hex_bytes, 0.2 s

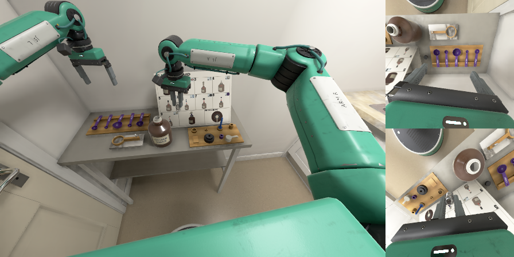R -67 332 473, 0 100 0, -94 0 34, 20. L -390 255 522, 0 100 0, -100 0 8, 110. Camera 548, 0 72 69, 100 0 0

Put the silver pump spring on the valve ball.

8DD918781800800800D65800800800800800800000
